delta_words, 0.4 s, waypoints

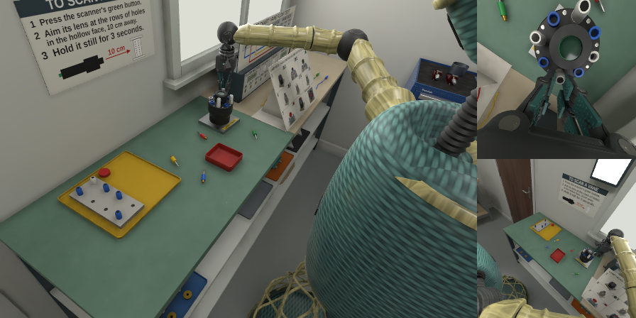R -3 593 1144, 0 100 0, -98 1 18, 15. Camera 743, 7 66 75, 99 -10 0

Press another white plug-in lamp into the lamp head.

R near 1 tipaway 0 open 10
